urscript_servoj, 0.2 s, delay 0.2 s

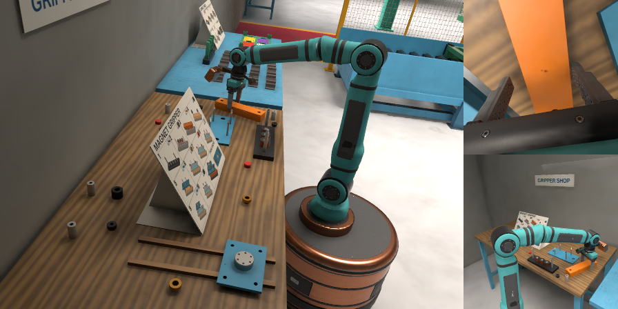R joints 31 -2 110 5 72 -4, 547 -271 35, 4 7 -100, 48 87 8, 80. Base. Camera 700 1367 745, -9 -85 -52, -99 4 11
servoj([0.5409, -0.0430, 1.9281, 0.0860, 1.2593, -0.0643])
rq_move(71)
set_base([0.000, 0.000, 0.0000])

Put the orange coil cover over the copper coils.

servoj([0.5102, -0.0270, 1.9178, 0.0040, 1.2421, -0.0086])
set_base([0.000, 0.000, 0.0001])
